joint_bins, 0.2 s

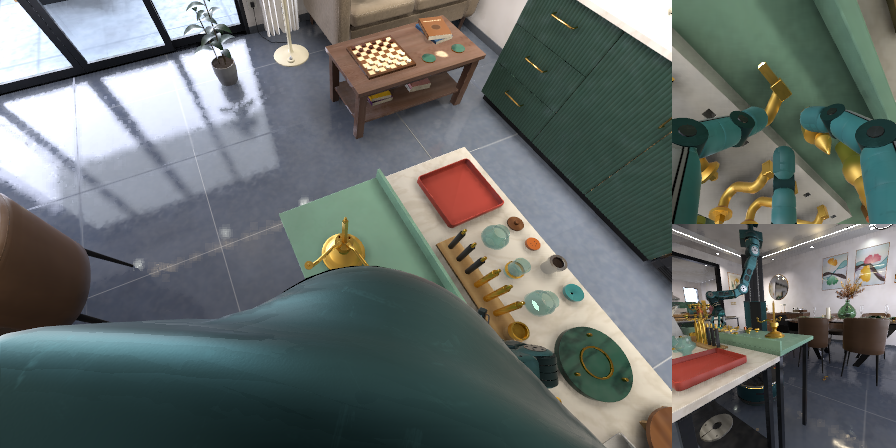R joints 69 15 67 23 -103 48, 230 -322 830, -7 -14 -99, -42 -89 16, 30, tips 0 -24 153, 20 12 153, -20 12 152. Torso joints 825. Base. Camera 91 18 1700, 44 13 -89, 28 -96 0

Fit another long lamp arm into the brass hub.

130 132 119 135 131 139 53 128 128 128 128 128 128 128 128 128 128 128 128 128
